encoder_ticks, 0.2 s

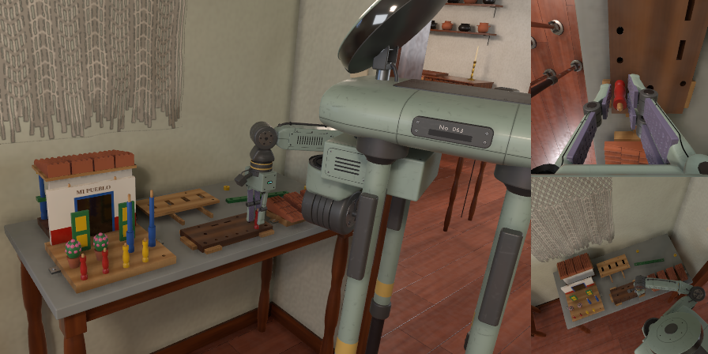R joints 97 99 -75 139 107 -92 153, 499 -133 38, 0 0 -100, 94 -35 0, 21. Torso joints 553. Base. Camera -108 941 590, 45 -83 -33, -86 -50 7
3157,3179,1192,3630,3270,998,3794,21,553,0,0,2048

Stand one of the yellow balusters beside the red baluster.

3157,3186,1213,3624,3290,989,3792,28,553,0,0,2048
